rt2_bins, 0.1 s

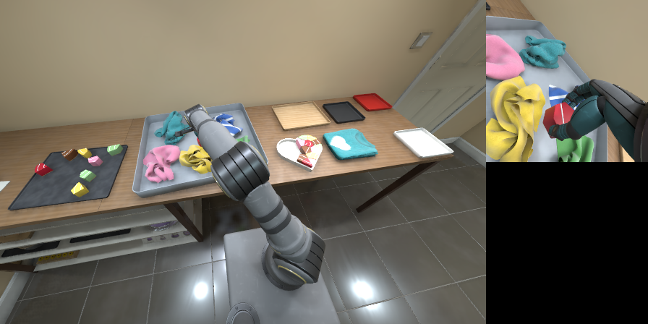R 574 240 167, -1 0 -100, 100 10 -1, 41, tips 13 11 105, 17 63 105, 3 65 105. Base. Head -10 52. Camera 14 147 678, 61 -11 -79, -17 -98 0

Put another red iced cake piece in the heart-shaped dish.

0 128 126 128 128 128 128 173 128 128 128 128 128 128 128 128 128 128 128 128 128 128
